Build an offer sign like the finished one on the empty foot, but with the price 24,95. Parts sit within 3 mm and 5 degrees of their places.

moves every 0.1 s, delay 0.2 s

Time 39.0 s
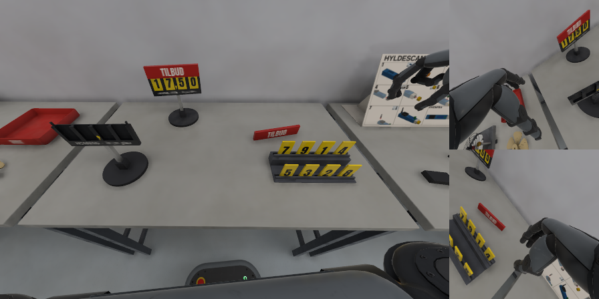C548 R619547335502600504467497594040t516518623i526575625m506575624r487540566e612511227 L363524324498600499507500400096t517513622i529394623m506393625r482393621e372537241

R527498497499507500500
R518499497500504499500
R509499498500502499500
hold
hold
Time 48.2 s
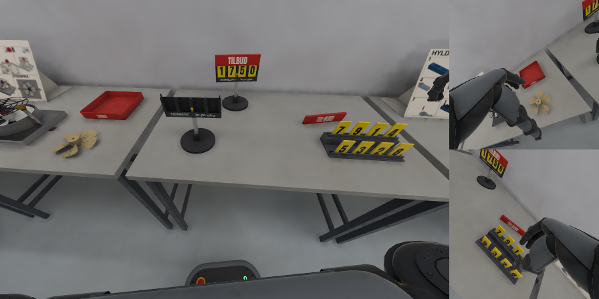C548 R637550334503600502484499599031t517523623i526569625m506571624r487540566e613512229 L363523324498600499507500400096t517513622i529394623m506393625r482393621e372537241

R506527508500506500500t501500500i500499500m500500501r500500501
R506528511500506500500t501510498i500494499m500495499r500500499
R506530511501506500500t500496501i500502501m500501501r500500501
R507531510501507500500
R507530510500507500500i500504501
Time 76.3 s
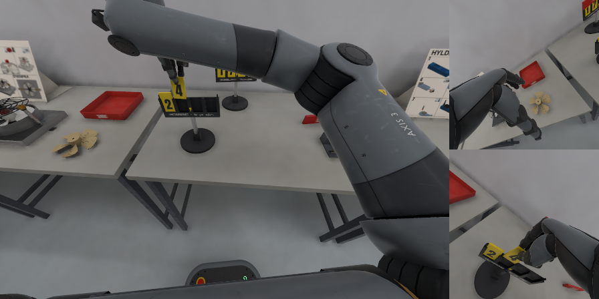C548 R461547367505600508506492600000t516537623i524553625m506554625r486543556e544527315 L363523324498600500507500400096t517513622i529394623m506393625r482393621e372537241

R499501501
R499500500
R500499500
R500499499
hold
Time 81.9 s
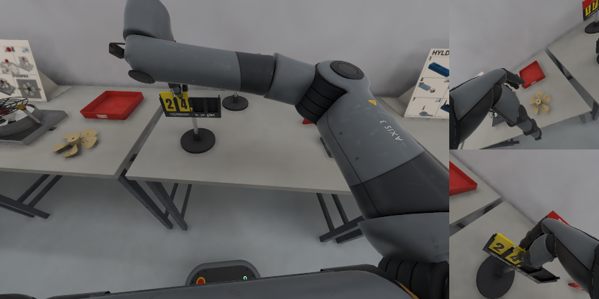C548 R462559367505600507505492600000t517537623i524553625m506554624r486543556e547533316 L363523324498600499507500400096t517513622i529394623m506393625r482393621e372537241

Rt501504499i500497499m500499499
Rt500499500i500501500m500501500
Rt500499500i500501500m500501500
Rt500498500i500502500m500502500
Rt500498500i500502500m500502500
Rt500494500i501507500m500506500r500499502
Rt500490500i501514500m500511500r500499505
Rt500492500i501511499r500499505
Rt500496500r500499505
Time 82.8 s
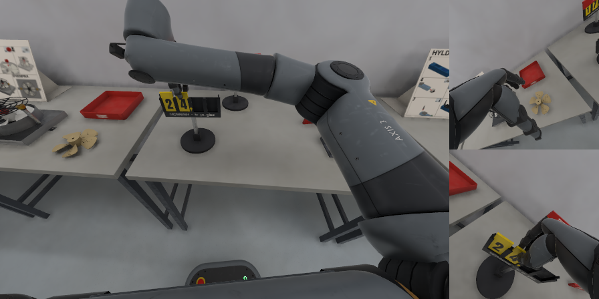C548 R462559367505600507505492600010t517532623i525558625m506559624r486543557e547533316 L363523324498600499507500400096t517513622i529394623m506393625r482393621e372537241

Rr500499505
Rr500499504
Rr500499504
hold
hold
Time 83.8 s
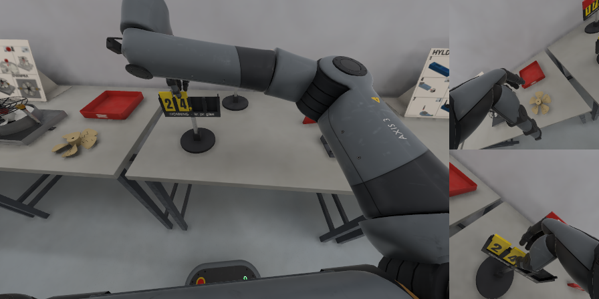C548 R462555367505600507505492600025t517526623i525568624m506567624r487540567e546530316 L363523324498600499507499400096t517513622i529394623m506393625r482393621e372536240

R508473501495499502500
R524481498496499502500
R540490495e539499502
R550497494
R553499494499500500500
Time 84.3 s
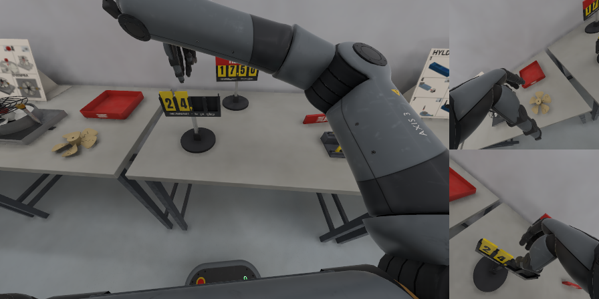C548 R472545366503600502505498600025t517526623i525568624m506567624r487540567e554528315 L363524324499600499507500400096t517513622i529394623m506393625r482393621e372537241

R551500496
R549499497
R550500497e544504485
R553500496
R554500495
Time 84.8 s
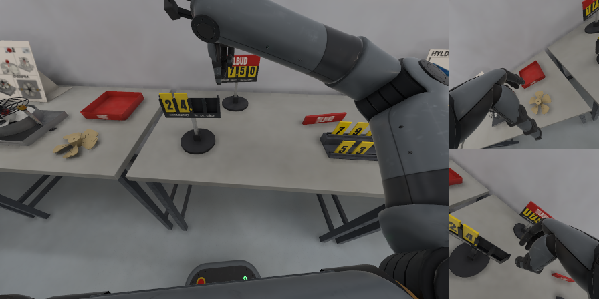C548 R500545364503600502504498600025t517526623i525568624m506567624r487540567e580532310 L363524324498600499508499400096t517513622i529394623m506393625r482393621e372538241

R553501496
R551503497
R550505497
R550506498e534500467
R550507500
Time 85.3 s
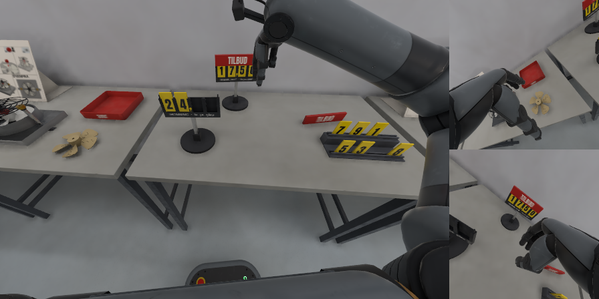C548 R528546361503600502504498600025t517526623i525568624m506567624r487540567e602535296 L363523324498600499507500400096t517513622i529394623m506393625r482393621e372537241

R550508501
R549509501
R549509501500501500500
R550510501
R550511501
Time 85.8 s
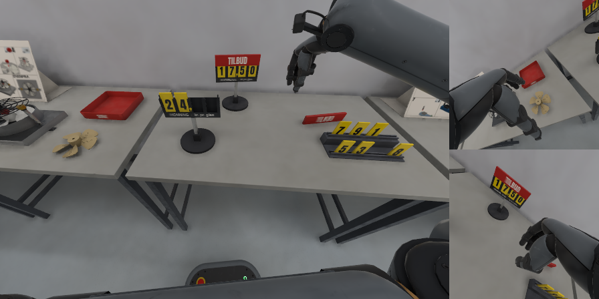C548 R556551362503600502505498600025t517526623i525568624m506567624r487540567e616534276 L363524324498600499507499400096t517513622i529394623m506393625r482393621e372538241

R550511501
R550511502
R550511502
R549512502500501500500
R549512502
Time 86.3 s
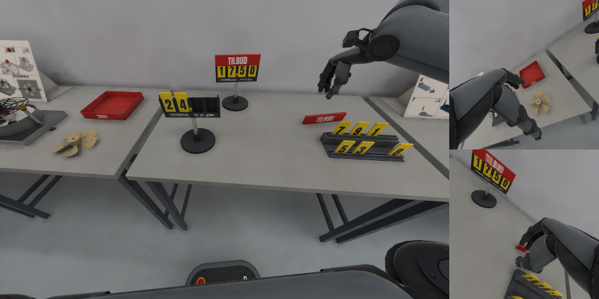C548 R584557362503600501505498600025t517526623i525568624m506567624r487540567e621527257 L363524324498600499507500400096t517513622i529394623m506393625r482393621e372538241

R550512501
R550512501
R550513501
R549514501
R544522500500501499500
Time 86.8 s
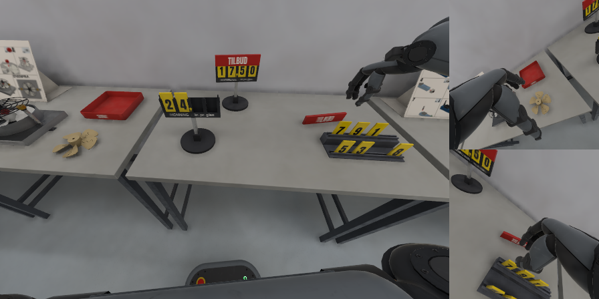C548 R611564363502600501506498600025t517526623i525568624m506567624r487540567e620523250 L363524324498600499507500400096t517513622i529394623m506393625r482393621e372538241

R537530499
R525534498
R513533499
R506528500
R503522500
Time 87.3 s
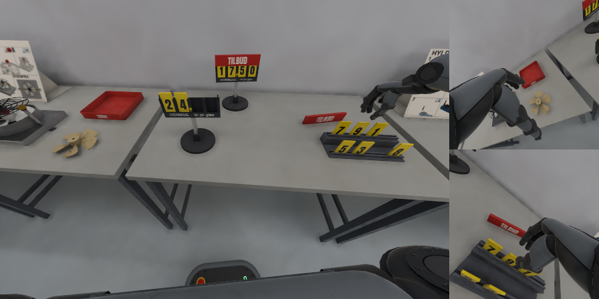C548 R628579363503600501506498600025t517526623i525568624m506567624r487540567e621524250 L363524324498600499507500400096t517513622i529394623m506393625r482393621e372538241

R501514500
R501508499
R500504499
hold
hold
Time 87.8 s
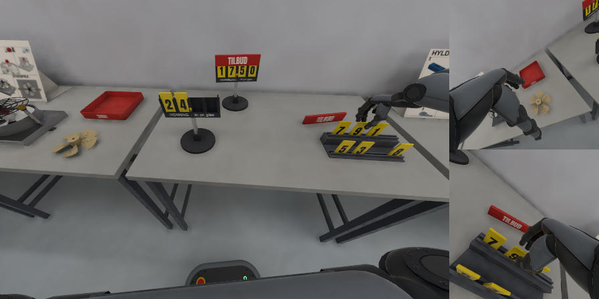C548 R629587363503600501507498600025t517526623i525568624m506567624r487540567e621525251 L363524324498600499507500400096t517513622i529394623m506393625r482393621e372538241

hold
Rt500504500i500497500m500496500
hold
Rt500504500i500497500m500496500
Rt500503500i500497500m500496500
Rt500503500i500497500m500496500
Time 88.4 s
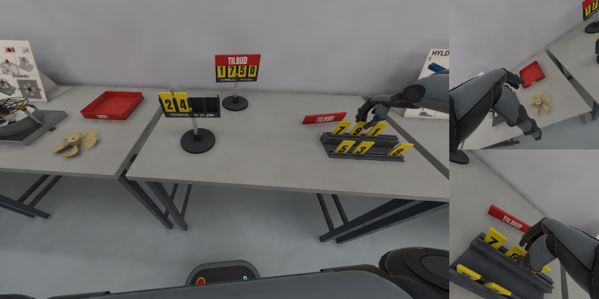C548 R629587363503600501507498600018t517530623i525565624m506563624r487540567e621525251 L363524324498600499507500400096t517513622i529394623m506393625r482393621e372538241

Rt500503500i500497500m500496500
Rt500503500i500496500m500496500
Rt500503500m500496500
Rt500503500i500496500m500496500
Rt500503500i500496500m500496500
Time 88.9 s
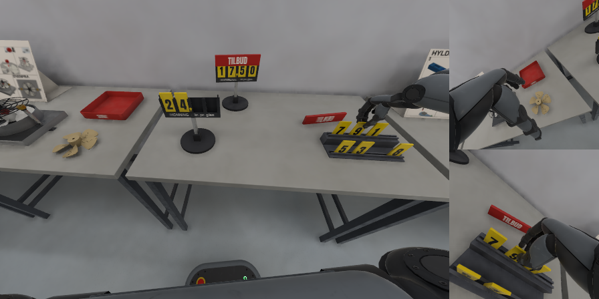C548 R629587363503600501507498600009t517534623i525560624m506558624r487540567e621525251 L363524324498600499507500400096t517513622i529394623m506393625r482393621e372538241

Rt500503500i500496500m500496500
Rt500502500i500496500m500500501
Rt500499500i500496500m500501500
Ri500496500
Rt500504499i500499500m500497499
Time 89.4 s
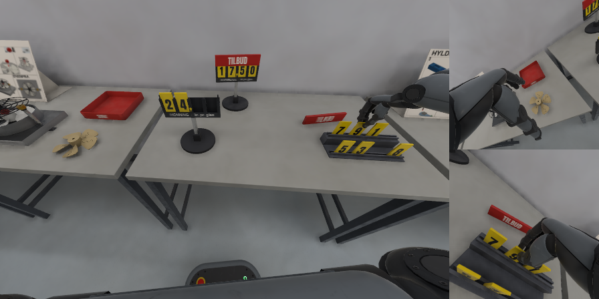C548 R629587363503600501507498600003t517536624i524555625m506555625r487540567e621525251 L363524324498600499507500400096t517513622i529394623m506393625r482393621e372538241

Rt501512497i500498499m500494498r500500498
Rt502517494i500496497m500491496r500500497
R500498500t502516494i500494497
R500496500t502515495i499492497m500491496r500500497
R500493500r500500497
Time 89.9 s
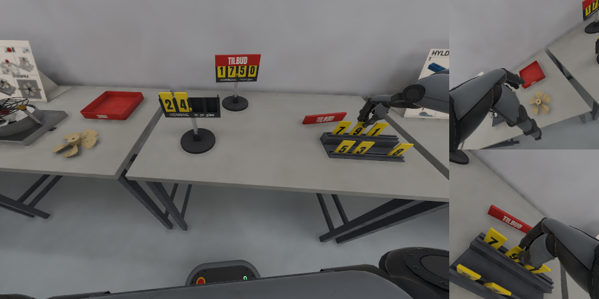C548 R629587363503600501507498600000t517538623i524555624m506554625r487540564e621525251 L363524324498600499507500400096t517513622i529394623m506393625r482393621e372538241

R500490500
R500486499r500500497
R499482499
R498477500
R498472500r500501497
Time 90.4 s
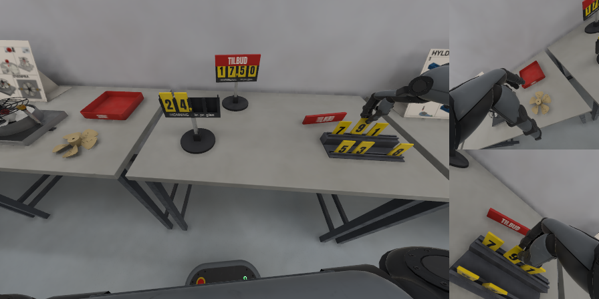C548 R629580363503600501507498600000t517538623i524555624m506553625r487540560e621524250 L363524324498600499507500400096t517513622i529394623m506393625r482393621e372538241

R496466499
R492460499500500501500
R482461499
R469470498r500501499
R459479498500499501500
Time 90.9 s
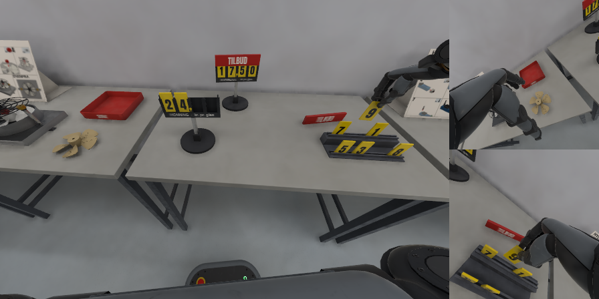C548 R624561362502600502507498600000t517538623i524555624m506553625r487541557e620522249 L363524324498600499507500400096t517513622i529394623m506393625r482393621e372538241

R453486500
R451490500501500502500
R452489499501500502500
R453488499
R453489499500499502500
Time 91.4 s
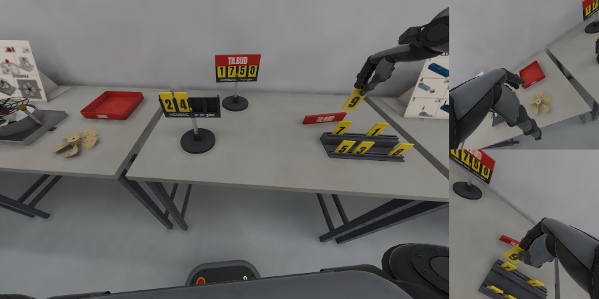C548 R599553362500600503506497600000t517538623i524555624m506553625r486542557e620523250 L363524324498600499507499400096t517513622i529394623m506393625r482393621e372538241

R453490499501499502500
R453489499501499502500e499509521
R453489499
R452489500500499501500
R451491500500499502500
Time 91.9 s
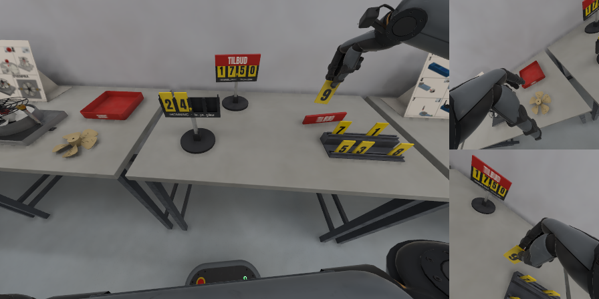C548 R573546361498600504505496600000t517538623i524555624m506553625r486542556e620528262 L363523324498600499507500400096t517513622i529394623m506393625r482393621e372537241

R450490499501499502500
R450490498
R449489498501500501500
R449490499e477500536
R449491500500499501500
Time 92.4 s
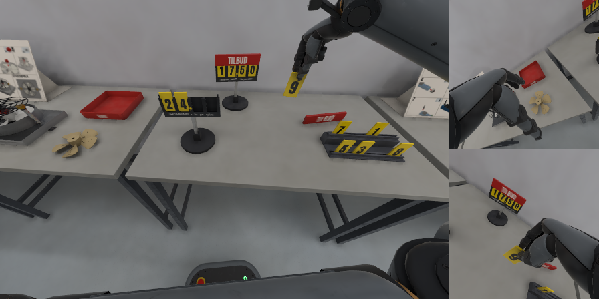C548 R545540361495600505504495600000t517538623i524555624m506553625r486542556e613533283 L363523324498600499507500400096t517513622i529394623m506393625r482393621e372537241

R450492501
R450496502501499501500
R451499504
R452500506500500501500
R452500506
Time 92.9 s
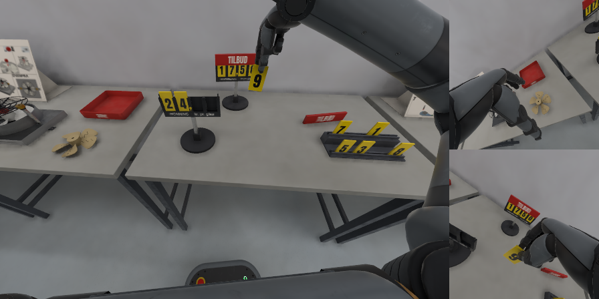C548 R518537362494600506503494600000t517538623i524555624m506553625r486542556e596532301 L363523324498600499507500400096t517513622i529394623m506393625r482393621e372537240

R451500505e462492520
R450499504
R449498504
R453500504
R461501504
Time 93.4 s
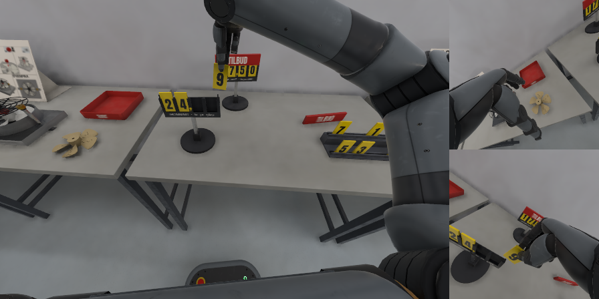C548 R490537365494600505504495600000t517538623i524555624m506553625r486542556e573528312 L363523324498600499508500400096t517513622i529394623m506393625r482393621e372537241

R472506503
R483512502
R491514501
R496511500
R498506499
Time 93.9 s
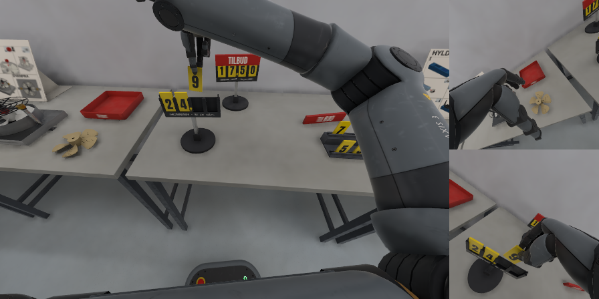C548 R476541367494600506504495600000t517538623i524555624m506553625r486542556e562529315 L363523324498600499507500400096t517513622i529394623m506393625r482393621e372537241

hold
R500500500
hold
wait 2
R501501499500499500500
R501502499501498500500e505498499
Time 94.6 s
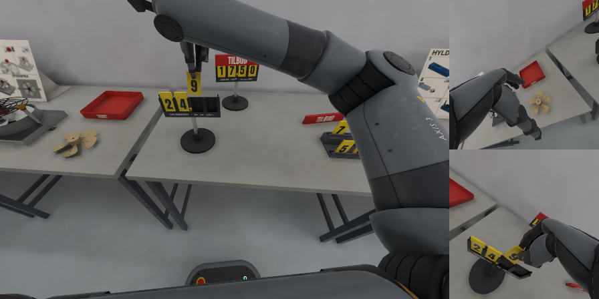C548 R475543367494600506504494600000t517538623i524555624m506553625r486542556e562530315 L363523324498600499507500400096t517513622i529394623m506393625r482393621e372537241

R501503500501497500500
R501502500500497500500
R501502500500497500500
R501502500500497500500
R501502500
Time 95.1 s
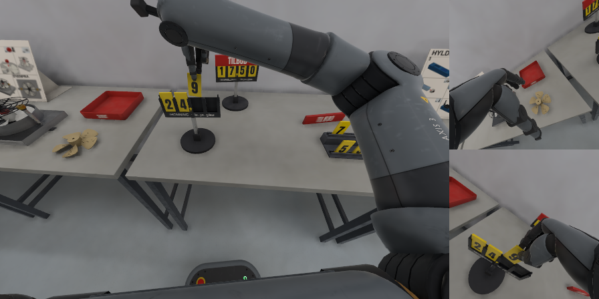C548 R476544366493600506499494600000t517538623i524555624m506553625r486542556e564530315 L363523324498600499507500400096t517513622i529394623m506393625r482393621e372537241

hold
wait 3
R500501499
hold
R500501500
R500501500
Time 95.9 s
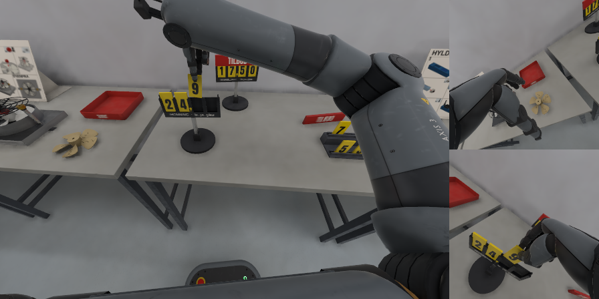C548 R476545366493600506497494600000t517538623i524555624m506553625r486542556e565531315 L363523324498600499507500400096t517513622i529394623m506393625r482393621e372537241

R501502500
R502501500
R503501500
R502501499500499499500
R501501499
